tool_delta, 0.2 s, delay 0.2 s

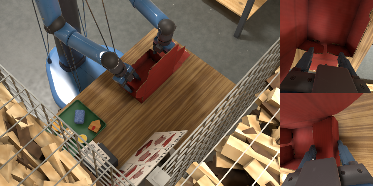R 33 1655 963, 48 88 -1, -55 29 -79, 62. L 173 1639 1118, 0 100 0, -74 0 67, 70. Base. Camera 2503, 3 87 48, 100 -4 0

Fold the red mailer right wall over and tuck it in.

R498505516474510498490 L500500506499500500501 B500500500
